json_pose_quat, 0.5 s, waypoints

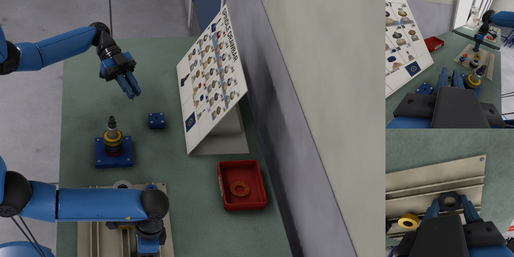R 509 -217 879, -12 0 -99, 1 -100 0, 55. L 518 259 1019, 43 -83 -34, -89 -46 0, 14. Base. Camera 451 -1014 2175, 14 69 -71, 99 -13 6
{"right": {"position": [0.509, -0.217, 0.879], "rotation": [0.001, -0.998, -0.005, 0.058], "gripper": 0.055}, "left": {"position": [0.518, 0.259, 1.019], "rotation": [0.298, 0.699, -0.425, 0.491], "gripper": 0.014}, "base": [0.000, 0.000, 0.000]}

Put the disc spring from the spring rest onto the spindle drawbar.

{"right": {"position": [0.509, -0.218, 0.892], "rotation": [0.000, -0.998, -0.010, 0.055], "gripper": 0.045}, "left": {"gripper": 0.000}}
